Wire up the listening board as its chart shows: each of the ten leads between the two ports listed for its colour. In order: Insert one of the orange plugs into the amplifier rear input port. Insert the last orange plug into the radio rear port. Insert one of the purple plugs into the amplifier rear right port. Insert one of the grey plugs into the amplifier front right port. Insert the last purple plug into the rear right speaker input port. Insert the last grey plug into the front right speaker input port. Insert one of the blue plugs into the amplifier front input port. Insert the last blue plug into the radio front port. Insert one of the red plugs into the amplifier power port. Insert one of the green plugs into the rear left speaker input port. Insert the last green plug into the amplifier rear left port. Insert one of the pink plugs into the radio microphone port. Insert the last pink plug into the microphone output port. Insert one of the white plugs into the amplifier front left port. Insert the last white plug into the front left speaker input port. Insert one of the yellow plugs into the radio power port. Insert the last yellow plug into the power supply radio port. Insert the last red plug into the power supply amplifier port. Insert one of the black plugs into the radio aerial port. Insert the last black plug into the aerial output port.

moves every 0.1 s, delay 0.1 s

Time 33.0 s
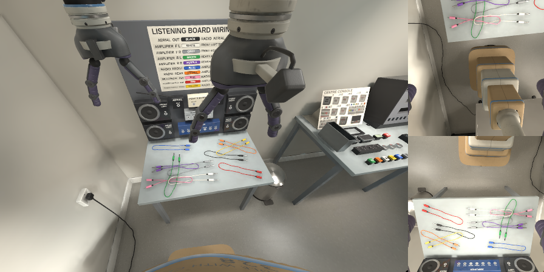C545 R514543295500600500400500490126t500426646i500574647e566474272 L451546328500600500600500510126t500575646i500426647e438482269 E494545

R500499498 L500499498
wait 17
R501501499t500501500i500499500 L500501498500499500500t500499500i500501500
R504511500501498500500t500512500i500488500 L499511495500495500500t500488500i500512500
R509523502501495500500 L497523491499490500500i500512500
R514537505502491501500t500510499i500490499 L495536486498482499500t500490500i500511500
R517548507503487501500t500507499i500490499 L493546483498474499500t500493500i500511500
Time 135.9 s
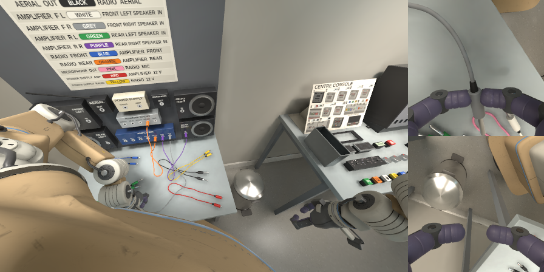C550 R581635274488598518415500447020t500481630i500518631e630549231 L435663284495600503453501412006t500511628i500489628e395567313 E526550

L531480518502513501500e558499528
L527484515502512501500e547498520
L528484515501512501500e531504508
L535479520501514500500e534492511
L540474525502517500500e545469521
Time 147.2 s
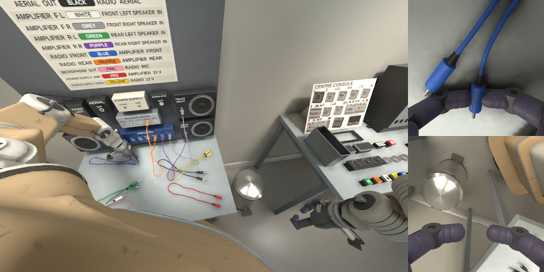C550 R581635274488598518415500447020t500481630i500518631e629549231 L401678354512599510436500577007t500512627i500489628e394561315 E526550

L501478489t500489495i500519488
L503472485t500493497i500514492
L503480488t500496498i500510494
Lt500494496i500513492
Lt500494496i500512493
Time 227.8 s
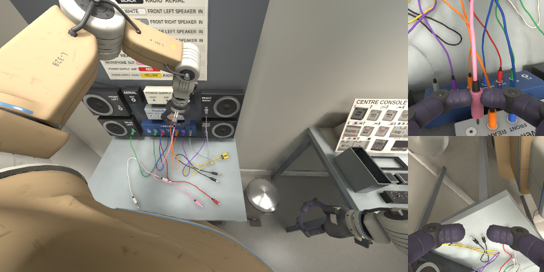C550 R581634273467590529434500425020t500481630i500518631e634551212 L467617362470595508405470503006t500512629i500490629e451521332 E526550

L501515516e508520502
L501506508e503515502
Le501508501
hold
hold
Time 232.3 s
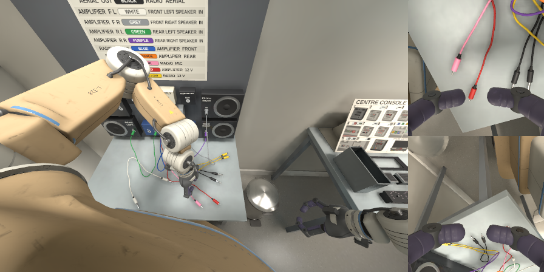C550 R581635274467590529434500425020t500481630i500518631e634551212 L489645301512599501534495594021t500519630i500482630e452543333 E526550

L501543487497525500500e496541490
L499533493498518500500e495531491
L498522497499511500500e496520494
L498511499e498509497
L499502500500501499500
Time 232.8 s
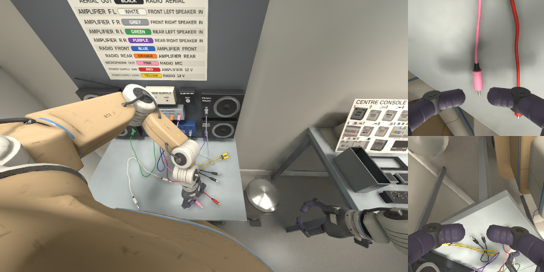C550 R581635273467590529434500425020t500481630i500518631e634551212 L490666294509599491570500571021t500519630i500482630e451563329 E526550

hold
L499499499500500500500
L499499499
L500501500
L502512498500497500500
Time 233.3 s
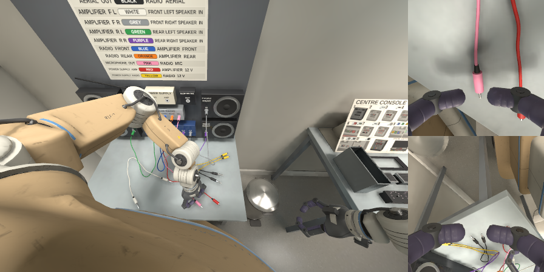C550 R581635274467590529434500425020t500481630i500518631e634551212 L490667294509599491571500570021t500519630i500482630e451564329 E526550

L503522497501495500500
L502522498501496500500
L500518499t500498500
L499513499t500496499i500503499e497511495
L498507499t500499500i500500501
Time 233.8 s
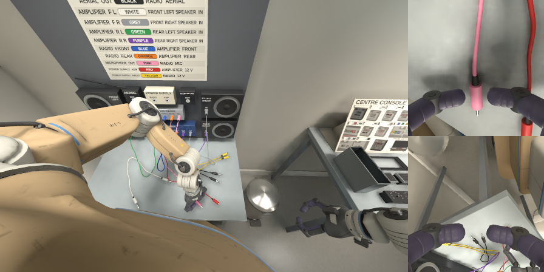C550 R581635274467590529434500425020t500481630i500518631e634551212 L492677293509599492567500574020t500519630i500482630e452571325 E526550

L498503500t500499500i500503500
Lt500497500i500505499
Lt500493497i500511495
Lt500488494i500518490
Lt500487493i500519488
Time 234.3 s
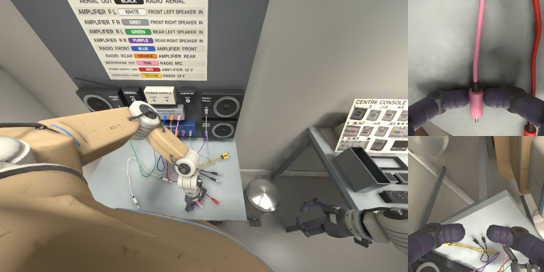C550 R581635274467590529434500425020t500481630i500518631e634551212 L492678294509599492567500574010t500514627i500487628e451572324 E526550

Lt500487494i500518489
L498497499i500518490
L498492499t500487494i500519489
L499484499t500489494i500518490
L499475499t500493496i500513493
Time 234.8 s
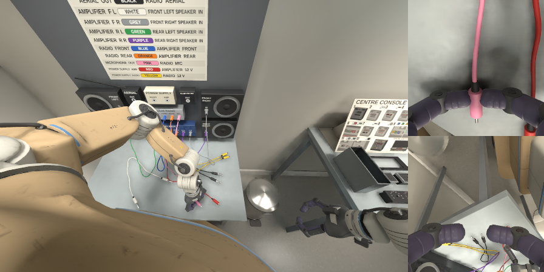C550 R581635274467590529434500425020t500481630i500518631e634551212 L492677293509599492567500574006t500511628i500488628e451572325 E526550

L499476500t500496498i500508496
L499487500t500494497i500510495
Lt500494497
Lt500495497i500508496
hold
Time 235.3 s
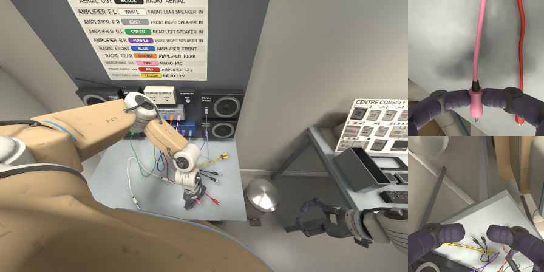C550 R581635274467590529434500425020t500481630i500518631e634551212 L492669293509599492567500574007t500512629i500489628e451567327 E526550

hold
L500486500501497501500
L502471501501492502500
L504456501502485503500t500492496i500510495
L506444502502477505500t500491495i500513493e519464508
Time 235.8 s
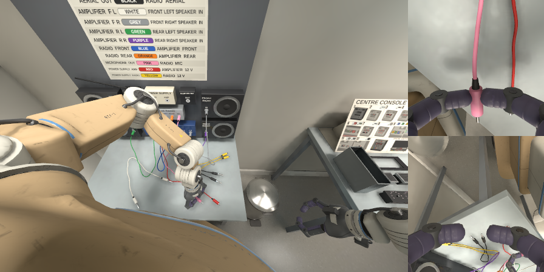C550 R581635274467590529434500425020t500481630i500518631e634551212 L492661294508599494560500580007t500512629i500489629e452564328 E526550

L505439505502471505500t500489494i500515491e520457507
L504442508501467505500t500488493i500518489e518450504
L503447510500463504500t500487492i500520487e513446502
Re500499501 L501454511500463504500t500486490i500523484e505448500
L499457513499462503500e495456500
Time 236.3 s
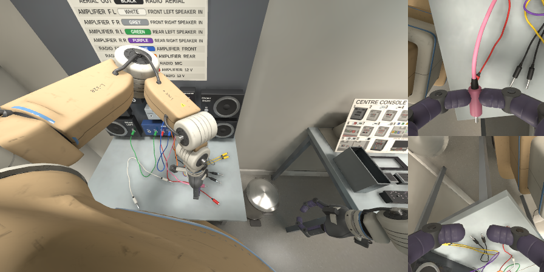C550 R581635274467590529434500425020t500481630i500518631e634551212 L495631298503600500505500600006t500511629i500488629e459540332 E526550

L497458517499462502500e487458499
L495458522499462501500e478459499
L493457526498461500500e469466499
L490461530497462498500e460477500
L487464535498463496500e454484500
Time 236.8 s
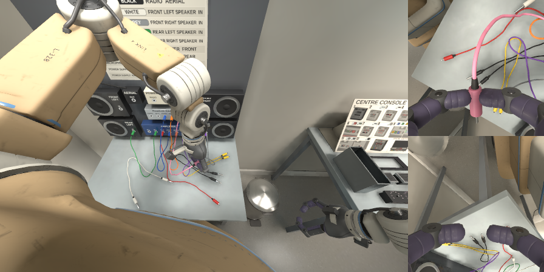C550 R581635274467590529434500425020t500481630i500518631e634551212 L493608310502600499436502577006t500511629i500488629e450517331 E526550

L485468541499464494500e455489497
L484472546500465494500e459488494
L483477552502468496500t500488491i500521486e470487492
L483484556503472498500t500491494i500516490e482494495
L486493558504477499500t500491495i500515491e494502500
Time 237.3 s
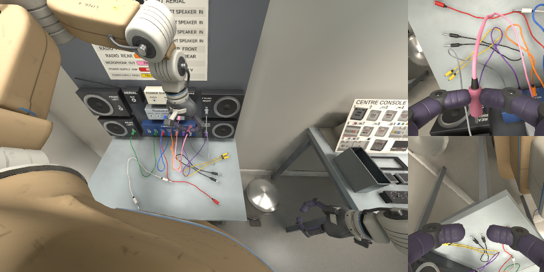C550 R582635273467590529434500425020t500481630i500518631e635551212 L486593336511599503403510522006t500511629i500488629e427509329 E526550

L489502557504483500500t500490493i500517489e504506503
L493510553503491501500t500488492i500520487e513508505
L496515547502497501500t500487491i500522485
L499513534t500486490i500523484
L500510522
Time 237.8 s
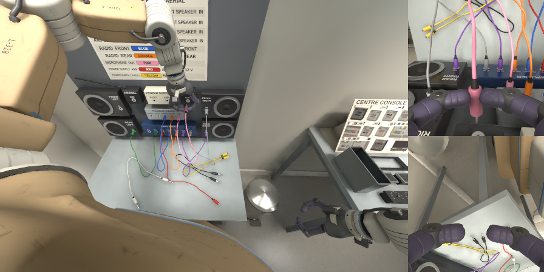C550 R581635273467590529434500425020t500481630i500518631e634551212 L481597364510599508401510501006t500511629i500488630e429512330 E526550

L500505510502501500500
Lt500487492i500521486
L500500498t500491494i500516490
Lt500495497i500511494
hold
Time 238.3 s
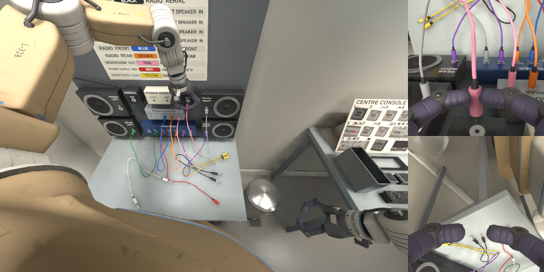C550 R581635273467590529434500425020t500481630i500518631e634551212 L482599369510599510401510502006t500511629i500488630e432514331 E526550

L499499499
L499499499
L500499498
hold
hold
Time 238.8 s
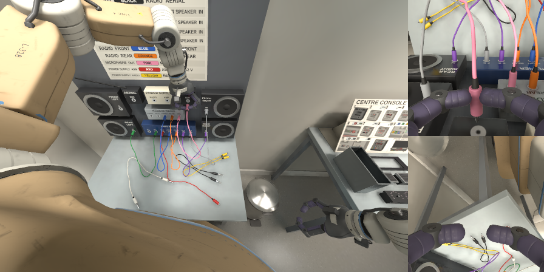C550 R581635273467590529434500425020t500481630i500518631e634551212 L482599369510599510401510502007t500511629i500488630e432514331 E526550

hold
L498498505495501500500
L497497510490501500500
L499497510493501500500
L500497508
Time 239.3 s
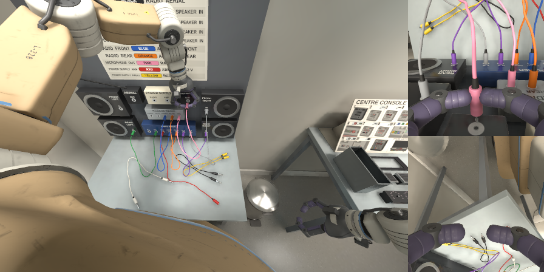C550 R581635273467590529434500425020t500481630i500518631e634551212 L482598372510599501401510502007t500511629i500488630e437515332 E526550

L499498507
L499499506
L499499507t500492495i500513492
L499499508t500491494i500515490
L499499509t500489493i500517488
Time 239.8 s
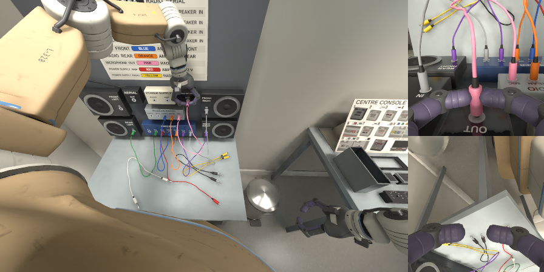C550 R581635274467590529434500425020t500481630i500518631e634551212 L482598375510599500401510502007t500511629i500488630e442516332 E526550

L499499509t500488492i500520486
L499499507t500486491i500522485
Lt500486490i500523483
hold
hold
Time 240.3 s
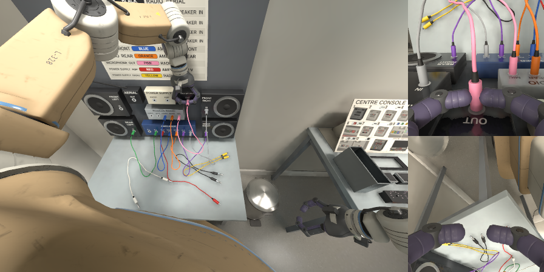C550 R582635274467590529434500425020t500481630i500518631e634551213 L482598378510599500401510502007t500511629i500488630e445517332 E526550

hold
L499499501
hold
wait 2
L499499500t500489493i500518488
L499499499t500496498i500507497
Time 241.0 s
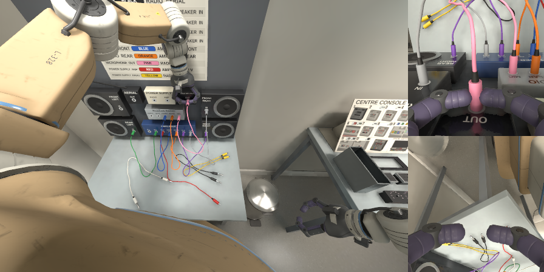C550 R582635274467590529434500425020t500481630i500518631e634551213 L482598378510599500401510502007t500511629i500488630e445517332 E526550

Lt500501500i500499500
L499498498t500503500i500497500
L498492490t500504500i500496500
L496487480500502500500t500501500i500499500
L490489471502511502500t500504500i500496500
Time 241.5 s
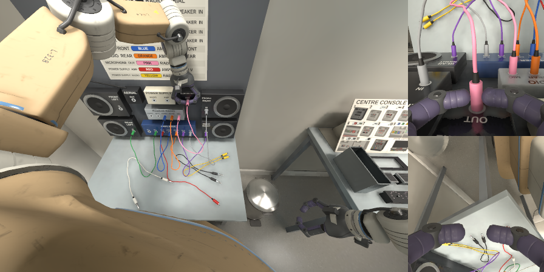C550 R581635273467590529434500425020t500481630i500518631e634551212 L482597376510599501401510502012t500514629i500486630e442516331 E526550

L484496465504522505500
L480500462506530505500
L477503462506534504500t500502501i500498501
L474507464506536501500
L473510470505535498500
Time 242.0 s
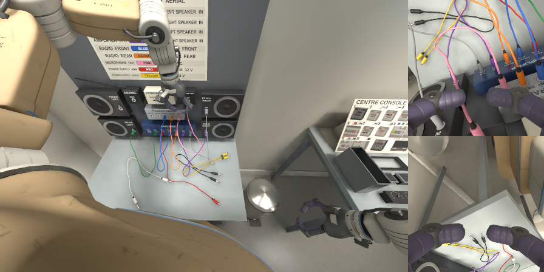C550 R581635273467590529434500425020t500481630i500518631e634551212 L473595358505600507410501544020t500518630i500482630e424510329 E526550

L471513476504536496500
L471516481503536495500
L470520484503535494500
L468522485502535495500
L463527486501534496500e465532479
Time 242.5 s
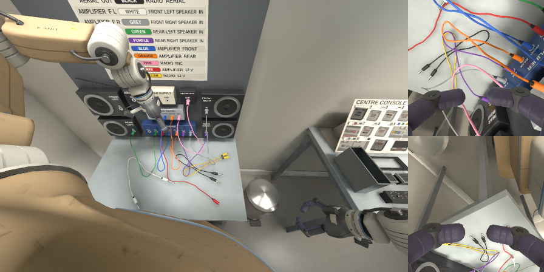C550 R582635274467590529434500425020t500481630i500518631e635551212 L458604346519598508458500591021t500519630i500482631e398519321 E526550

L459532486501534498500e470532479
L458536485501531499500e476527480
L460539485501527500500e484521484
L465541484501521501500e490517489
L470545482501516502500e495513493
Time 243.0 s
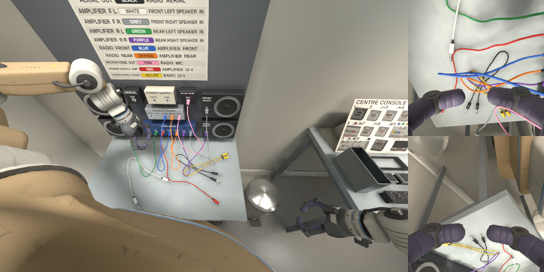C550 R582634274467590529434500425020t500481630i500518631e635551212 L438623339525597496516500599021t500519630i500482631e382534309 E526550

L478548481501511503500e501514499
L488550482502507504500e507515507
L502551483502504504500e515519515
L516548484502501503500
L526542485
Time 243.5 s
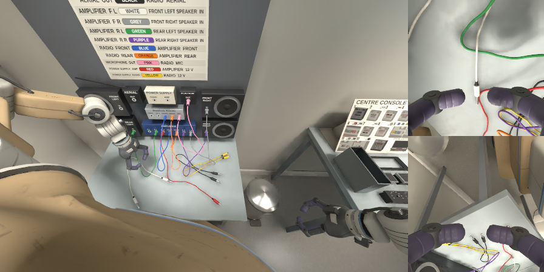C550 R582634274467590529434500425020t500481630i500518631e635551212 L428650329518598492535501593021t500519630i500482631e384543311 E526550

L531531488
L528520491
L521512494
L511504497
hold
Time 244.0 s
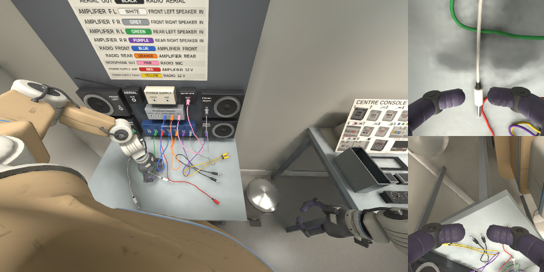C550 R582635274467590529434500425020t500481630i500518631e635551212 L441667324516598493535501594021t500519630i500482631e396554320 E526550

hold
hold
hold
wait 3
L506510497500495500500
L510521496501491501500
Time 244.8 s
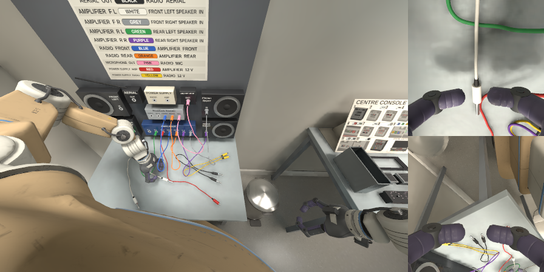C550 R582635274467590529434500425020t500481630i500518631e635551212 L443668324517598494534500594021t500519630i500482631e397554320 E526550

L507521497501494501500
L504517498
L507509497
L512503495
L509500495
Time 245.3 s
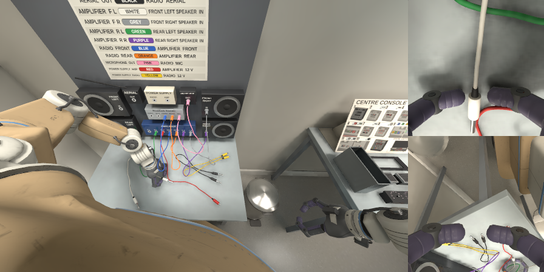C550 R582635274467590529434500425020t500481630i500518631e635551212 L447677322516599495527500596021t500519630i500482631e403562321 E526550

hold
hold
hold
L499501499500499499500t500497499i500503499
L499504499t500495498i500507497
Lt500495500i500505500
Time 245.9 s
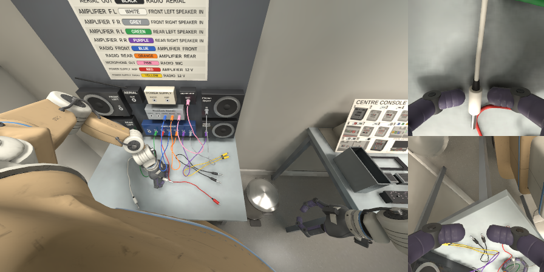C550 R582635274467590529434500425020t500481630i500518631e635551212 L449678322517598495527500596020t500519630i500482630e404563321 E526550

L499502499
Li500503502
Lt500499500i500505499
Lt500493496i500514493
Lt500486492i500522486
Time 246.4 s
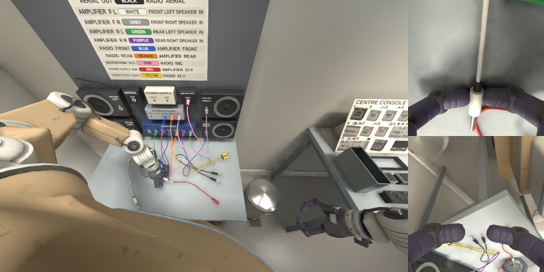C550 R582635274467590529434500425020t500481630i500518631e634551213 L449678322517598496526500596010t500514629i500488629e404563322 E526550

Lt500486492i500522486
hold
Lt500487493
L499500499t500486493
L499496499
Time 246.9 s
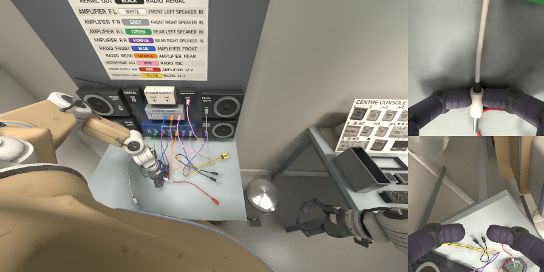C550 R582635274467590529434500425020t500481630i500518631e634551212 L449678322517598495526500596006t500512628i500490628e404563321 E526550

L499490499
L499479499t500487493i500521487
L499473499t500491495i500517491
L500481499t500493497i500513494
Lt500492495i500515491
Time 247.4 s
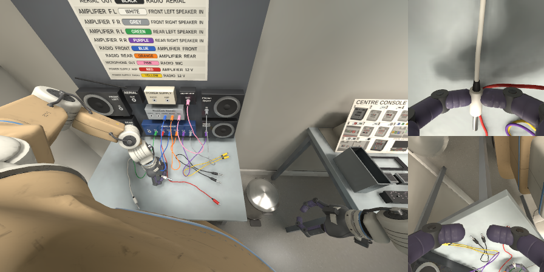C550 R582635274467590529434500425020t500481630i500518631e635551212 L448670322517598496526500596006t500512629i500489630e401559321 E526550

L500498500t500492496i500514492
Lt500494496i500512493
L498498499
L489493499500497501500
L477486500501492502500
